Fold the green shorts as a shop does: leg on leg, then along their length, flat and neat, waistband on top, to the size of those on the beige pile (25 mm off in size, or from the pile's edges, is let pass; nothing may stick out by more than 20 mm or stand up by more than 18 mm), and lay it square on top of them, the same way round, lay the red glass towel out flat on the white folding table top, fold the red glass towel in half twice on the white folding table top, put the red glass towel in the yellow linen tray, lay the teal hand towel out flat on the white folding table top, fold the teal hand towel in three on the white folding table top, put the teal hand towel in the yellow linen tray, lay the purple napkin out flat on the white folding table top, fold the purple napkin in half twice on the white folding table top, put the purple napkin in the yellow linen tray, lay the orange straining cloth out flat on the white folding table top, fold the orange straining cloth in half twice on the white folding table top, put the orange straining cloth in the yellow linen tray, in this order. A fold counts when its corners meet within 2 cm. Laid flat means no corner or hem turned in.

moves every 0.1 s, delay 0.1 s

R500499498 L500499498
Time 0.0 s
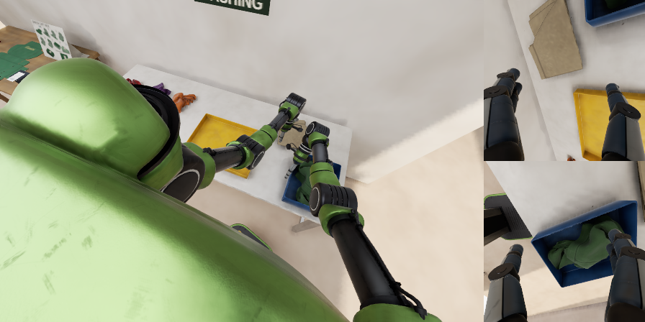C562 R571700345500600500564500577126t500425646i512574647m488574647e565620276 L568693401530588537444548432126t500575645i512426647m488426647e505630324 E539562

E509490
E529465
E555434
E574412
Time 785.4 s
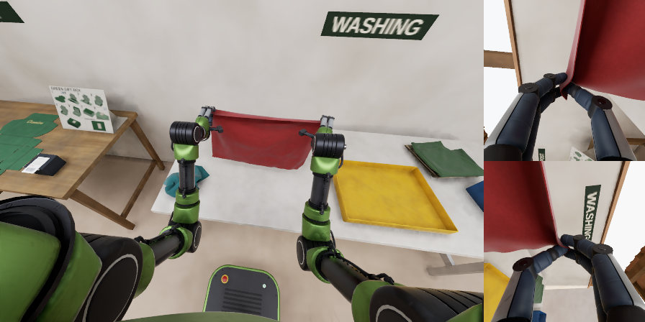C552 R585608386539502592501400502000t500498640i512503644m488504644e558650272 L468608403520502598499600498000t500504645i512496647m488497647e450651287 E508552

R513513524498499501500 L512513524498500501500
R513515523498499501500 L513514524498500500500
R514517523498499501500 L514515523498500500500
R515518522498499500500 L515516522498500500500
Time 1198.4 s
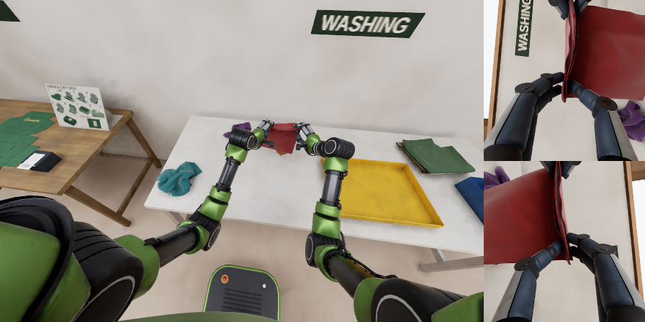C552 R561632397464506593502400507003t500492646i512511648m488513647e564652272 L529631401558507581498600493002t500511646i512492648m488491648e464650287 E508552

hold
hold
hold
hold
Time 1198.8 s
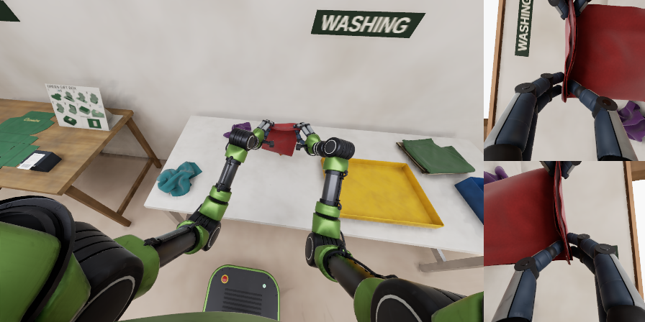C552 R561632397464506593502400507003t500492646i512511648m488513647e564652272 L529632401558507581498600493002t500511646i512492648m488491648e464650287 E508552

hold
hold
hold
hold
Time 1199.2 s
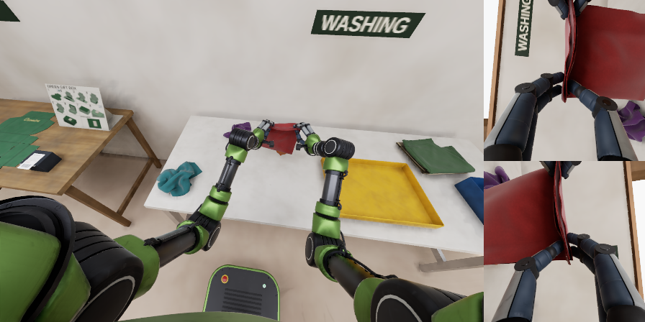C552 R561632397464506593502400507003t500492646i512511648m488513647e564652272 L529632401558507581498600493002t500511646i512492648m488491648e464650287 E508552

hold
hold
hold
hold
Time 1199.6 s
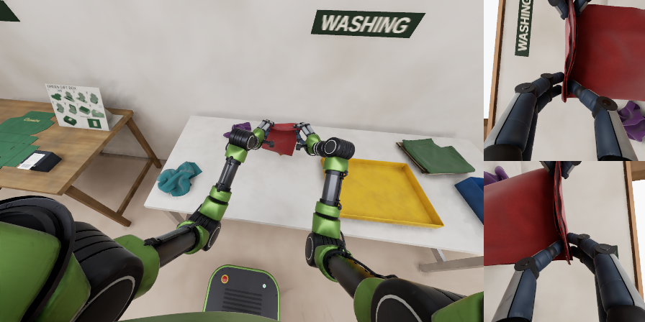C552 R561632397464506593502400507003t500492646i512511648m488513647e564652272 L529632401558507581498600493002t500511646i512492648m488491648e464650287 E508552

hold
hold
hold
hold
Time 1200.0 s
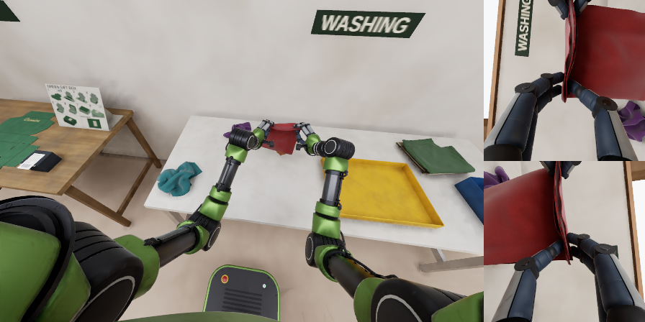C552 R561632397464506593502400507003t500492646i512511648m488513647e564652272 L529632401558507581498600493002t500511646i512492648m488491648e464650287 E508552

hold
hold
hold
hold
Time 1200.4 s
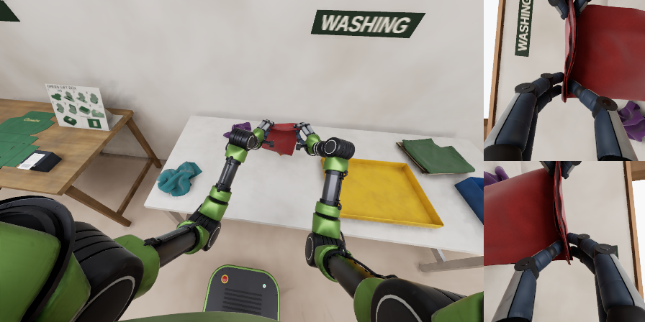C552 R561632397464506593502400507003t500492646i512511648m488513647e564652272 L529632401558507581498600493002t500511646i512492648m488491648e464650287 E508552

B500499500
B500496500
B500490500
B500483500
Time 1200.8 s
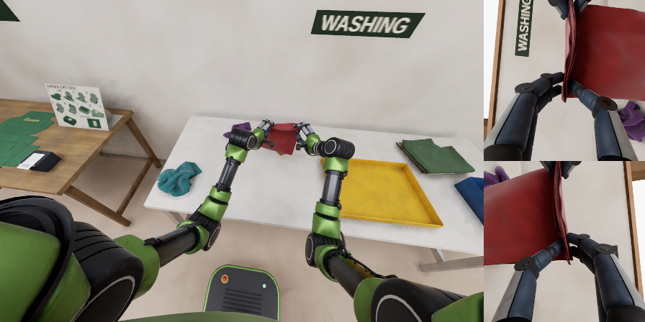C552 R561632397464506593502400507003t500492646i512511648m488513647e564652272 L529632401558507581499600493002t500511646i512492648m488491648e465650287 E508552

B500477500
B500472500
B500467500
B500461500
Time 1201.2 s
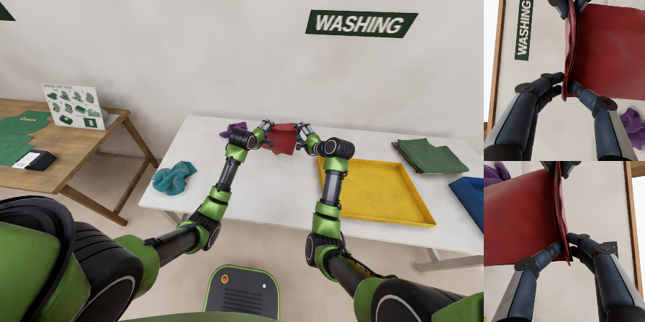C552 R565630397465506593502400507003t500492646i512511648m488513647e567650272 L534630401559507581499600493002t500511646i512492648m488491648e468648288 E508552

B500456500
B500452500
B500447499
B500443499
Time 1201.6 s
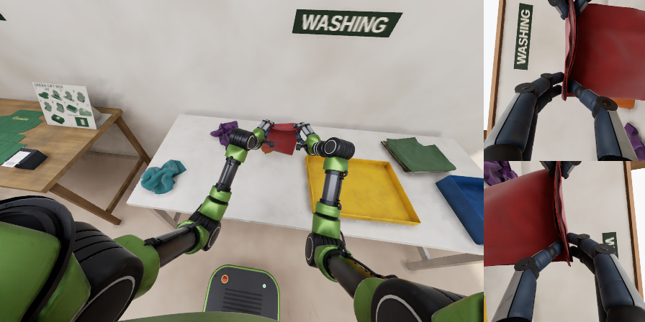C552 R565630403465506594502400507003t500492646i512511648m488513647e566650278 L533630407559507581499600493002t500511646i512492648m488491648e467648294 E508552

B500440500
B500437500
B500435500
B500433500
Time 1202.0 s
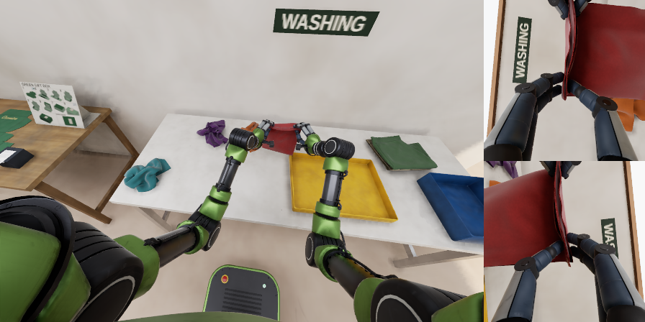C552 R569630394466506594502400507003t500492646i512511648m488513647e570650269 L538629398559507580498600493002t500511646i512492648m488491648e471648286 E508552

B500431500
B500430500
B500430499
B500430499
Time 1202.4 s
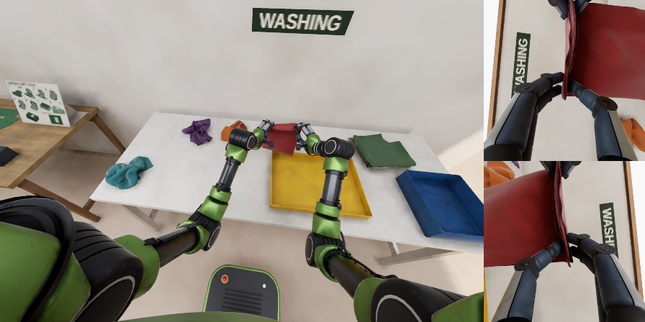C552 R568632394464506593502400507003t500492646i512511648m488513647e570652269 L536631398558507581498600493002t500511646i512492648m488491648e470649284 E508552

B500431500
B500433500
B500434500
B500436500
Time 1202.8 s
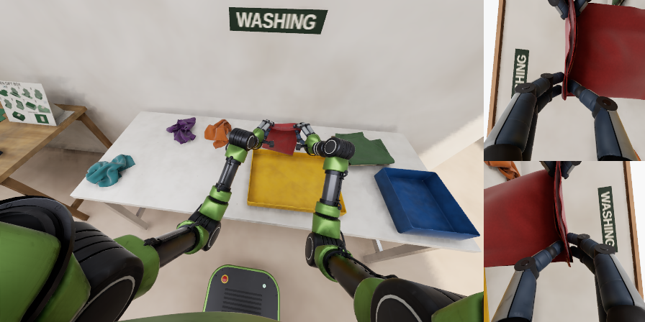C553 R567631396465506594502400507003t500492646i512511648m488513647e567650271 L535630400559507581498600493002t500511646i512492648m488491648e468648287 E508552

B500439500
B500442499
B501445500
B501450500
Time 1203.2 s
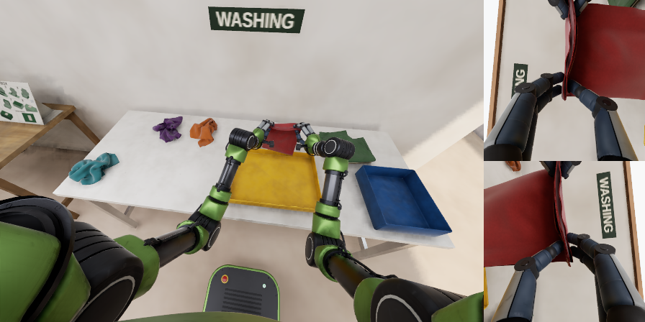C553 R566630398464506593502400507003t500492646i512511648m488513647e568650273 L534629402558507581498600493002t500511646i512492648m488491648e469648289 E508552

B500455500
B500459500
B500464500
B500470500
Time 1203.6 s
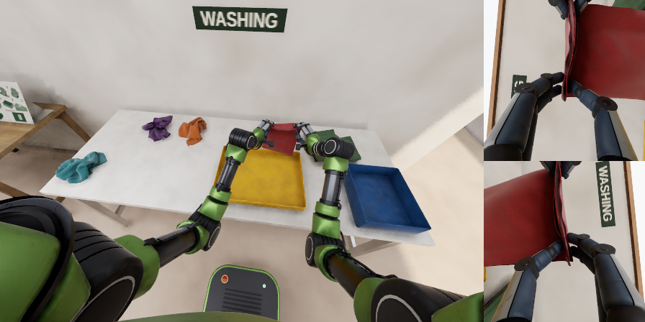C552 R565630398465506594502400507003t500492646i512511648m488513647e566649273 L533629403559507581498600493002t500511646i512492648m488491648e466647290 E508552

B500476500
B500481500
B500487500
B500493500
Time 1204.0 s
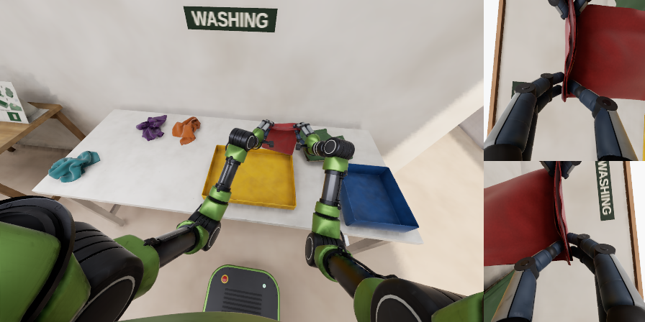C553 R563631399465506593502400507003t500492646i512511648m488513647e564651274 L531630403558507581498600493002t500511646i512492648m488491648e465649290 E508552

hold
hold
hold
hold
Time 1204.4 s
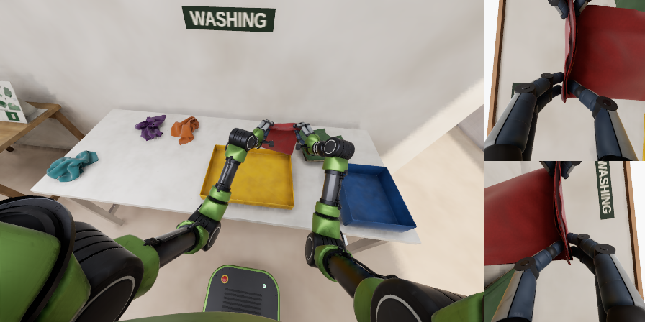C552 R563629399466506594502400507003t500492646i512511648m488513647e564649274 L532629403559507580498600493002t500511646i512492648m488491648e465647290 E508552

hold
hold
hold
hold
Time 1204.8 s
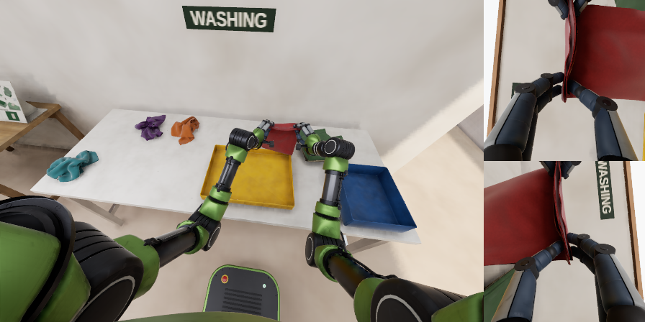C552 R564629399466506594502400507003t500492646i512511648m488513647e565649274 L532629403559507580498600493002t500511646i512492648m488491648e465647290 E508552

hold
R498501503 L498501502
R497504507 L497504505
R496507514 L495508510
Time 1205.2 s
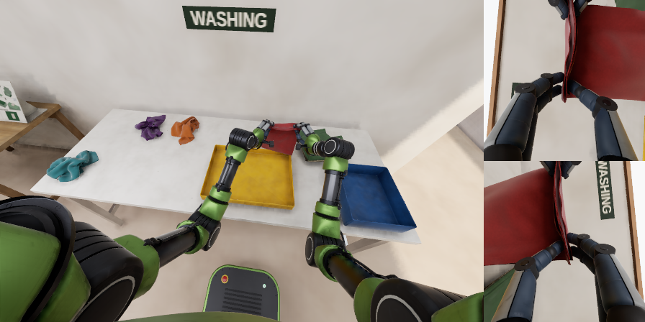C552 R564630399466506594502400507003t500492646i512511648m488513647e565649274 L532629404559507580498600493002t500511646i512492648m488491648e465647291 E508552

R494510519 L494512513
R494513521 L493514514
R494515521 L493516514
R495517519 L494517513
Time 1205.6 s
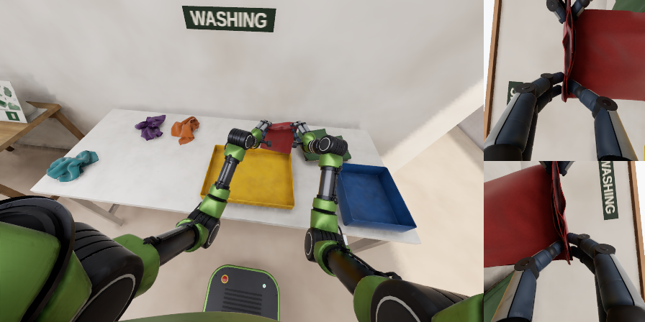C552 R562634406466506594502400507003t500492646i512511648m488513647e564647277 L530633408559507580498600493002t500511646i512492648m488491648e464646292 E508552

R495518517 L495518512
R496519516501500499500 L496520511
R497521514 L496522510
R498523511 L497524507
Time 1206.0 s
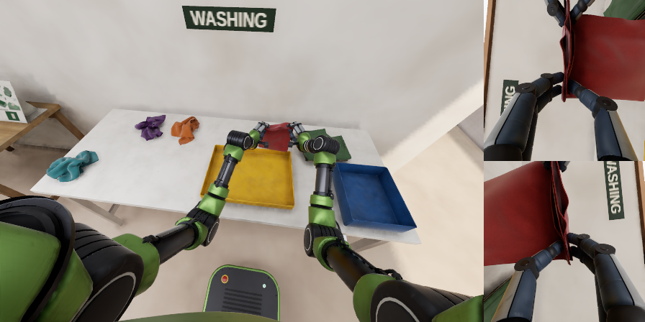C552 R561640413465506594501400507003t500492646i512511648m488513647e564646280 L529640413559507580498600493002t500511646i512492648m488491648e464646293 E508552

R500524508499501500500 L498525505
R500524506 L499526503499500500500
R501525505 L500526502498500500500
R500526504498500500500 L500526501
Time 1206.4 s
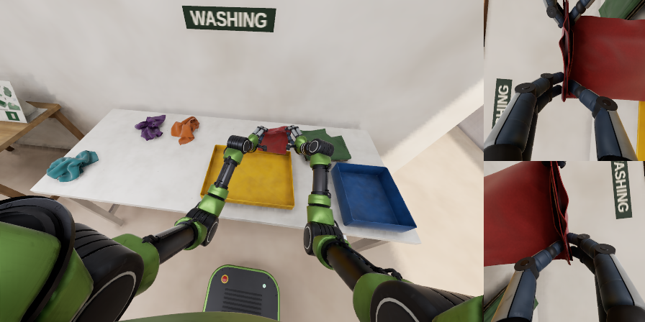C552 R561649416466507594501400508003t500492646i512511648m488513647e564645281 L529649415559507580498600492002t500511646i512492648m488491648e463646293 E508552

R500526503 L500526501498500500500
R500525500496500500500 L499526500496500501500
R499525497494500501500 L499525497494500501500
R499523492491500501500 L498523493492500501500
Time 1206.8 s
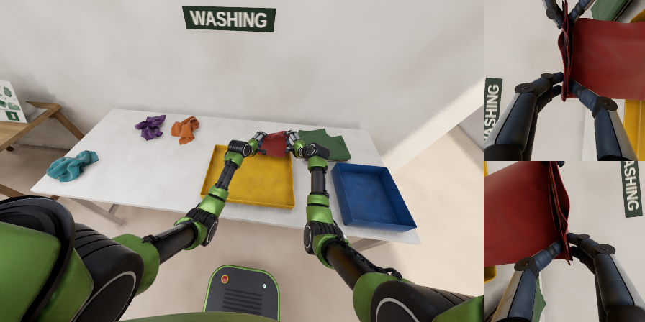C552 R561659417466510593502401511003t500492646i512511648m488513647e564645282 L529659416559510580498599489002t500511646i512492648m488491648e463646293 E508552

R499521488490500501500 L498521488490500501500
R498519483489500501500 L497519485489500502500
R498517481489500501500 L497517483489500502500
R497516480489500501500 L497517482489500502500
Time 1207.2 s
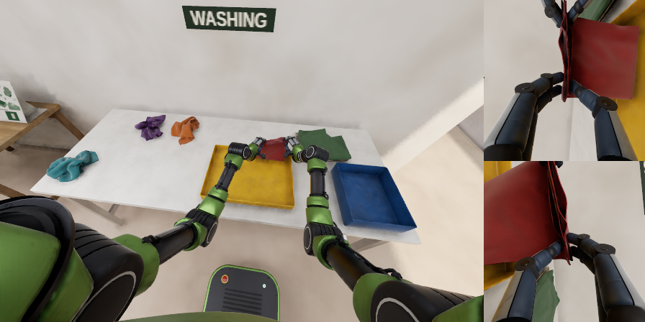C552 R560667413465520592503403523003t500492646i512511648m488513647e564645281 L528667412559521578496597477002t500511646i512492647m488491648e463646293 E508552

R497517479489500502500 L497517482489500502500
R497518479489500502500 L497517482489500501500
R497518479490500501500 L497517482490500501500
R497517480490500501500 L497517482490500501500
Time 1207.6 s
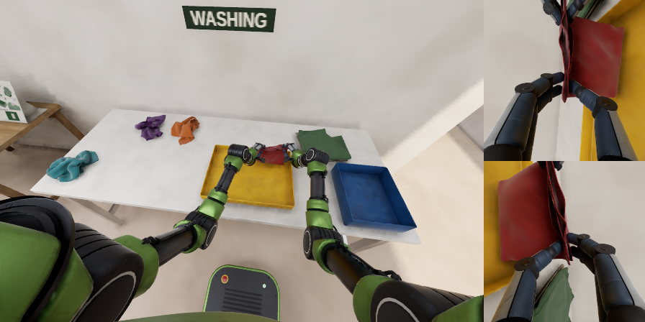C552 R560673406465531588506407535003t500492646i512511648m488513647e563647278 L527674406558532575495593464002t500511646i512492647m488492648e462647291 E508552

R496517479490500501500 L497517482490500502500
R496517479490500501500 L497516482490500502500
R497516479490500501500 L497516481490500502500
R497516479490500501500 L497516481490500501500
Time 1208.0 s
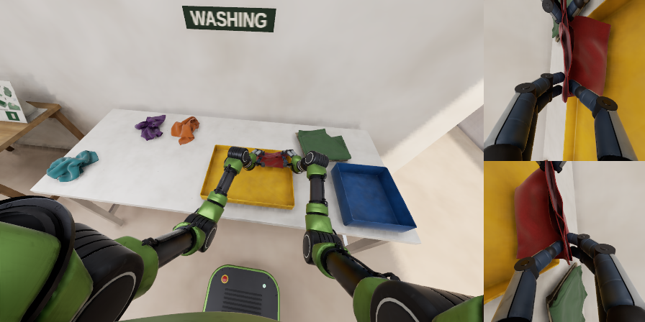C552 R558680399465541584507412546003t500492646i512510648m488513647e563648276 L526680400557542570493588453002t500512646i512492647m488492648e462648289 E508552

R497516479490500502500 L497516480491500501500
R496516479491500502500 L497516480491501501500
R496515479491500501500 L497516480491501501500
R496516478491500501500 L497516481491500501500
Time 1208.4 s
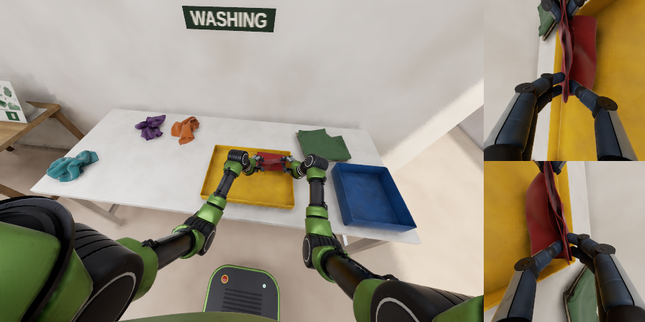C552 R557686392464550579509418556003t500492646i512510648m488513647e562650273 L525686393557550565491582444002t500512646i512493647m488492648e461649287 E508552

R497517478491500501500 L497516481490500501500
R497517478491499501500 L497516480490500502500
R497516478491499501500 L497516480491500502500
R497516478491500501500 L497516480491500501500
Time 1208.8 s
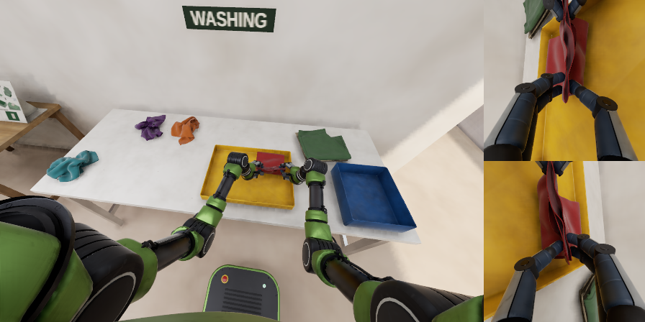C552 R556692384463558573509424565003t500492647i512510648m488512647e562651270 L524692387556559559490575434002t500512646i512493647m488492648e461650286 E508552

R496517478490500502500 L497516480491500501500
R496516478490500502500 L496515480491500501500
R497515479491500501500 L496516480491500501500
R497515478492500501500 L497516480492500501500
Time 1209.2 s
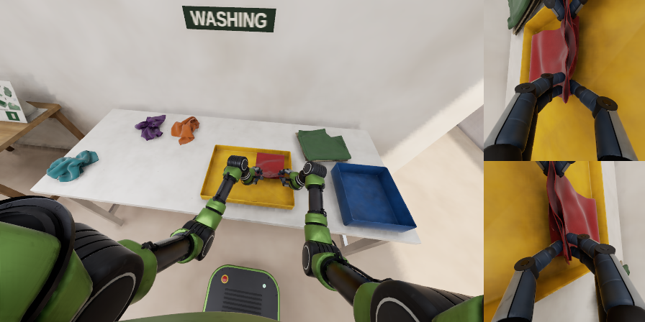C552 R555698377462565566511433573003t500492647i512510648m488512647e561652268 L523698380555565552489567427002t500512646i512493647m488492648e460651284 E508552

R497516478492500501500 L497516480492500501500
R496516477493500501500 L497515480493500501500
R496515478493500501500 L497515481493500501500
R497512482494500501500 L498513483494500501500
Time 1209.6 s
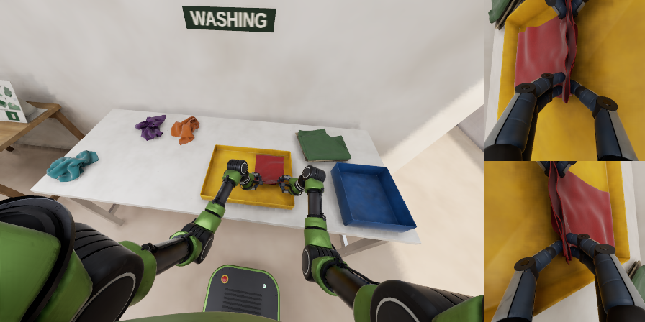C552 R554704369461570560512440579003t500492647i512510648m488512647e561653265 L522704373554571546489560421002t500512646i512493647m488492648e459652282 E508552

R498509486 L498510487
R499505492497500500500 L498505492498501500500
R499502495
L499499499499500500500
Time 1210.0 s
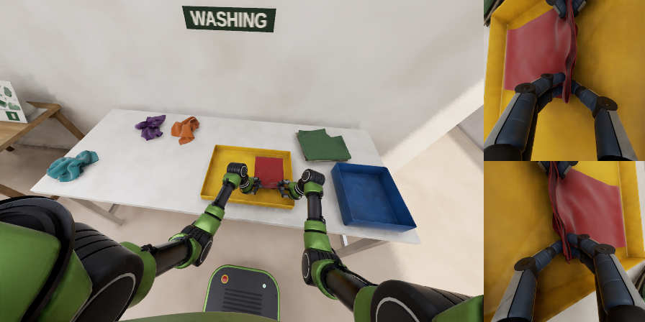C552 R554708365461573556512444582003t500491647i512510648m488512647e560654263 L522708369554573542488556418002t500512646i512493647m488492648e459652280 E508552

hold
L500499499
hold
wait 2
R500499501t500515493i500487495m500489496 L500499501t500485493i500511495m500513494
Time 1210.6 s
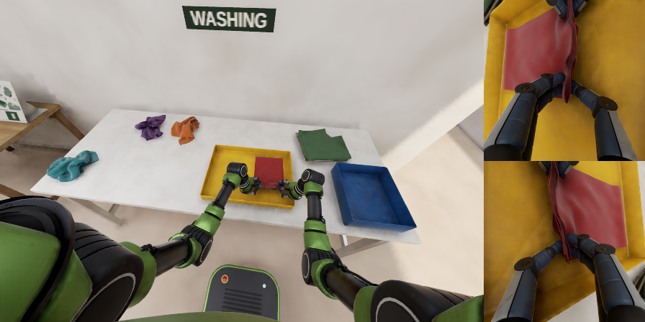C552 R553708365461573556512444582003t500491647i512510648m488512647e560653263 L522708369553573542488556418002t500512646i512493647m488492648e459652281 E508552

R500498502t500508496i500493497m500493498 L500498502t500491496i500505498m500506497
R500497503t500494498i500504498m500502499 L500497503t500503499i500493500m500494499
R500496504t500497499i500501499m500499500 L500497504t500501499i500496500m500497499
R500495505t500488499i500510499m500508500 L501496504t500510499i500487499m500488499
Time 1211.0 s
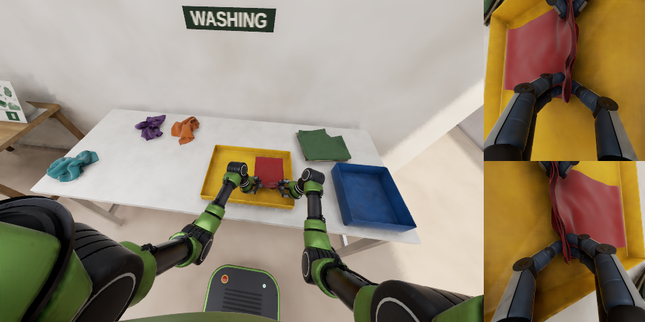C552 R554707366461573556512444582005t500489646i512511647m488512646e561653264 L522707370553573542488556418005t500513646i512491647m488490647e459652281 E508552

R501495505t500494500i500505500m500503500 L501496504t500504500i500495500m500495500
R501496505501500500500t500488500i500511500m500511500 L501496503t500510500i500489500m500489500
R500496504t500490500i500510500m500510500 L500496503t500509500i500490500m500490500
R500497502i500509500
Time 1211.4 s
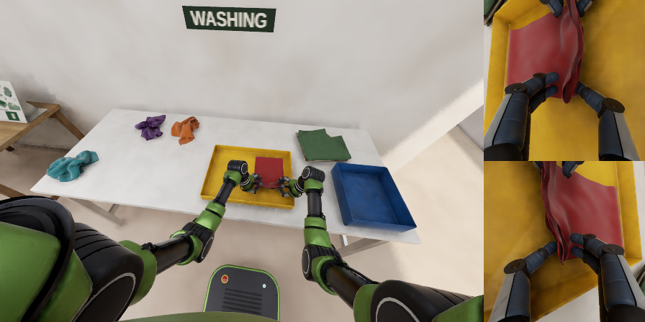C552 R554706367461573556512444582023t500479646i512519647m488519646e561653266 L522706371553573542488556418022t500520645i512481647m488481647e460651283 E508552

hold
hold
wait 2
R499499497499500500500t500499500i500502500m500502500 L499499497t500502500i500498500m500498500
R499498494t500496500i500504500m500504500 L499499496t500504500i500495500m500496500
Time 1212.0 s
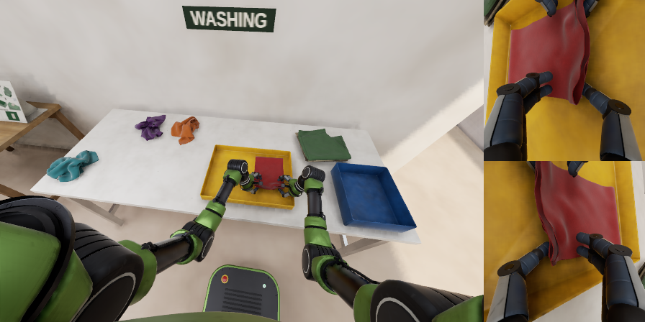C552 R554706368461573556512444582037t500472646i512526647m488526647e561652266 L522706372553573542488556418036t500527645i512474646m488474647e460651283 E508552

R498497490498500500500i500504500m500504500 L499498492499500500500t500504500m500496500
R498495488m500504500 L499497490t500504500i500496500m500496500
R498495487t500497500i500504500m500504500 L498495488499500500500t500506500i500497500m500496500
R498494487t500497500 L498494488i500497500
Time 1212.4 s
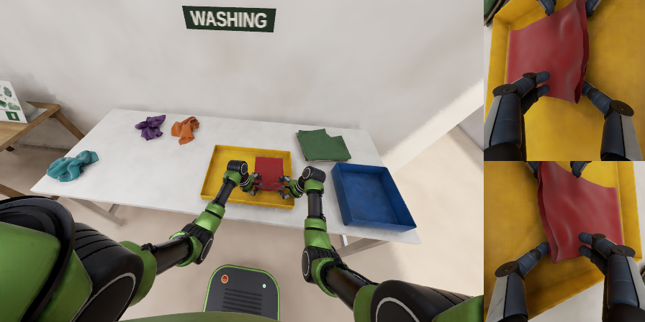C552 R554705365461574555512445583044t500469646i512530647m488530647e561653264 L522705369553574541488555417044t500531645i512469646m488470647e459652282 E508552

R498491489501499500500 L498491489501500500500t500503500
R499488491502499500500 L499488491502500500500
R499487494503500500500m500501500 L499486494503500500500m500499500
R499486496504500500500 L499486495504500499500
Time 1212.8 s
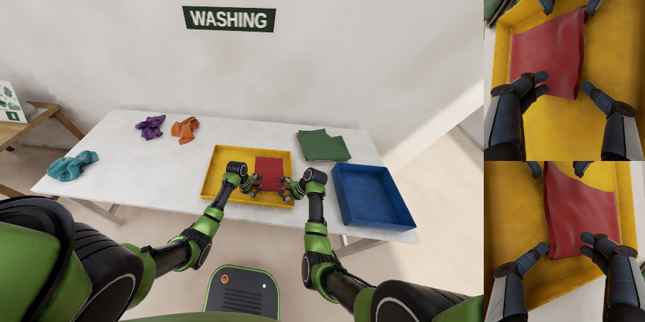C552 R553702361460573555512444582049t500466646i512533647m488532647e560654261 L522702366553573542488556418050t500535645i512467646m488468647e458653278 E508552

R499486497504500499500 L499486497504500499500
R499485497504500499500 L499486498504500499500
R499485498504500499500 L499486498504500500500
R499485499505500500500 L499485498504500499500
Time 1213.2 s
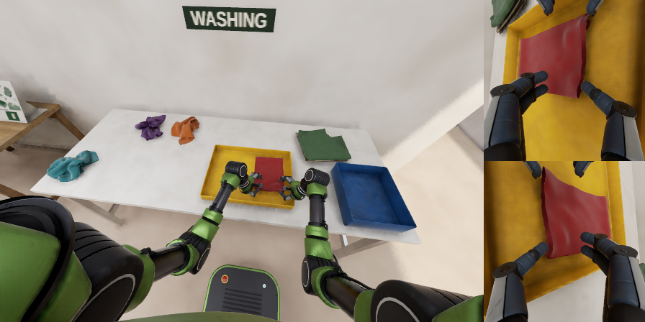C552 R553697361461571559511440579049t500466646i512533647m488533647e559655258 L521697365554571546488560421050t500535645i512467646m488467647e457654276 E508552

R499485499505500500500 L500485499505500499500
R500485499506500499500 L500485499506500499500
R500486499506500499500 L500486499506500499500
R500486499506500499500 L499485499506500499500
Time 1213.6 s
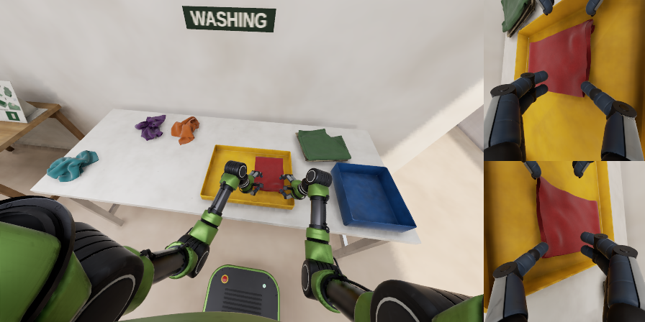C552 R553692361462567563511435576050t500466646i512533647m488533647e559656255 L521692365554567550489565425050t500535645i512467646m488467647e456655273 E508552

R500486499506500499500 L499485499506500499500
R499486499506500499500 L500485499506500499500
R499486499506500499500 L500486499506500499500
R499486499506500500500 L500486498506500499500
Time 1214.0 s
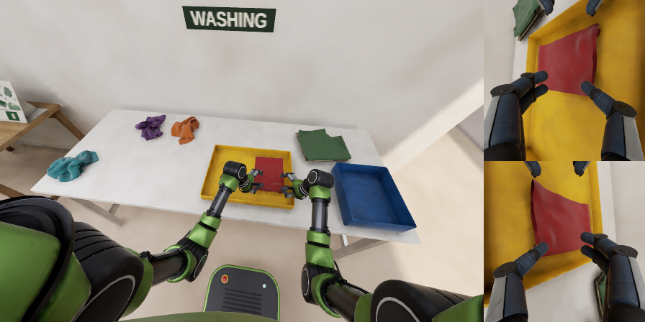C552 R553687361462563568510430571050t500466646i512533647m488533647e559656253 L521687366555563554490570429050t500535645i512467646m488467647e455655271 E508552

R500487499505500500500 L500488499505500499500
R500490499504500500500 L500490499504500500500
hold
hold
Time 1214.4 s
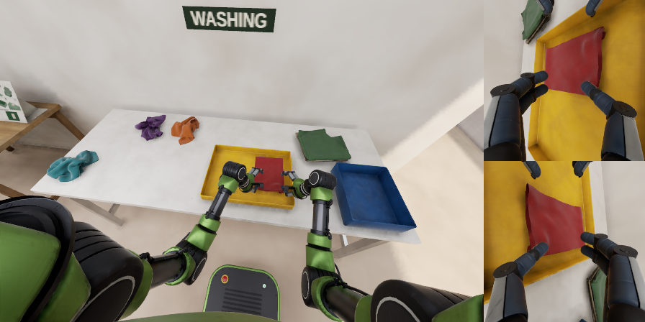C552 R553683361463559571510426567050t500466646i512533647m488533647e558657251 L521683366556560558490574433050t500535645i512467646m488467647e454656269 E508552

hold
hold
R501497497501501498500 L491497498501499500500
R503495493502502497500 L481495496503498502500
R505492489503504495500 L467492495504496503500
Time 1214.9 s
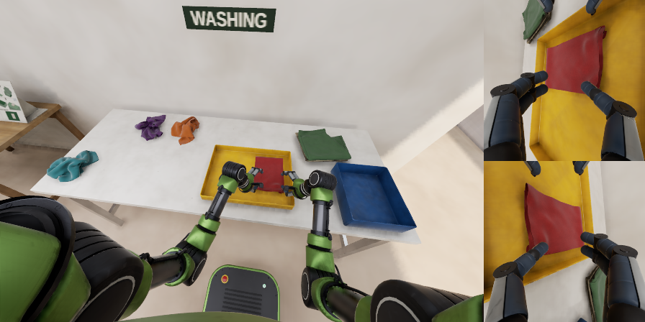C552 R553682361464559572509425566050t500466646i512533647m488533647e558657250 L520683365555559559490575434050t500535645i512467646m488467647e454656269 E508552

R507490486504506494500 L457490493505494505500
R508488485504507493500 L451489493506493505500
R508488484504508493500 L450489492506492506500
R508489484504508493500 L449490492506492506500
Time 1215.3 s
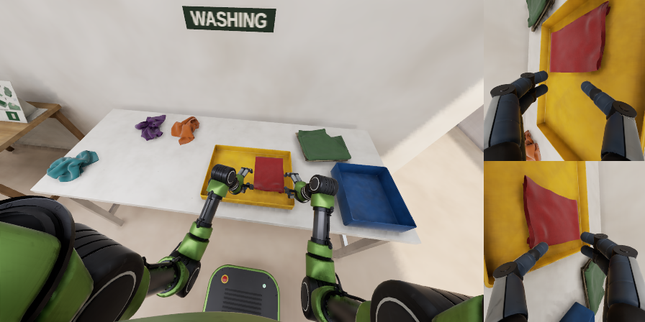C552 R556679356473558577508422562050t500466646i512533647m488533647e557657244 L505679364548558566490578438050t500535645i512467646m488467647e450657262 E508552

R508489484505507493500 L449490492506492506500
R508489484505507493500 L450490492506493506500
R508489484504507493500 L450489492506493506500
R508489484504507493500 L449489492506492506500
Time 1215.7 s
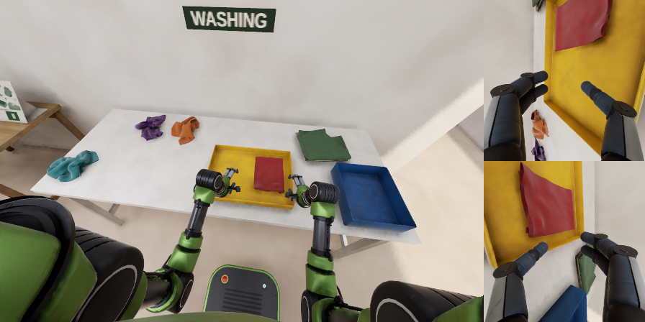C552 R559675351485556582507418557050t500466646i512533647m488533647e555658236 L487676362538556574490582443050t500535645i512467646m488467647e446658252 E508552

R508489484504508493500 L449489492506492506500
R508489484505508492500 L449489492506492506500
R508489485505507493500 L451489492506493506500
R507491487504506494500 L458490493506494505500
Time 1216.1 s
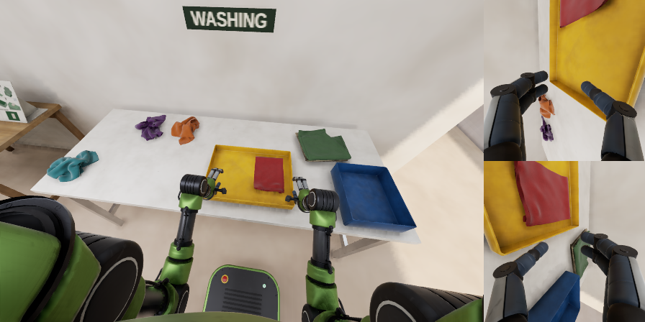C552 R563671346497552585504415553050t500466646i512533647m488533647e554658229 L469672359527553580489585448050t500535645i512467646m488467647e445658244 E508552

R506493490503505495500 L468492495504495504500
R504496494 L481496497
L491498499501498501500
R501499499
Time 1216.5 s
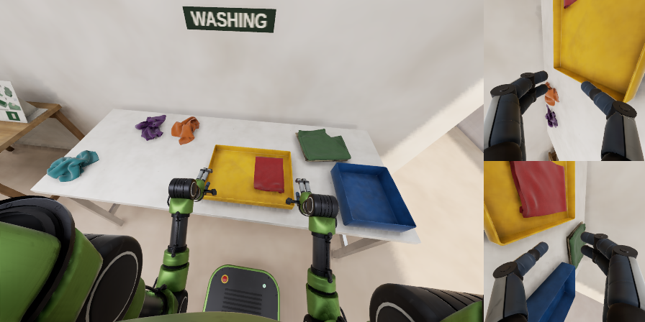C552 R565669343505550587503413550050t500466646i512533647m488533647e554657224 L458670358521550584488586451050t500535645i512467646m488467647e445657240 E508552

hold
hold
hold
B500502500
B500506500
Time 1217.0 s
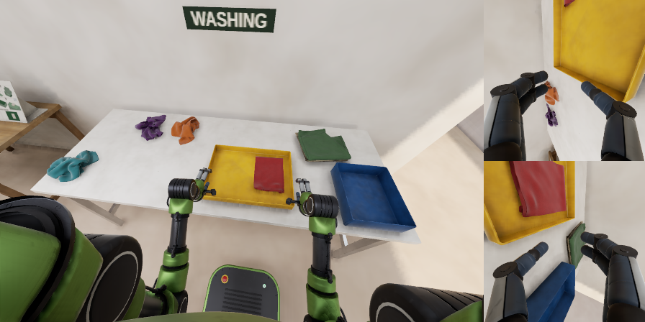C552 R565669343505550587503413550050t500466646i512533647m488533647e554657223 L458670358520550584489586451050t500535645i512467646m488467647e445657239 E508552

L500499499 B500511500
B500516500
B500521500
B500525500
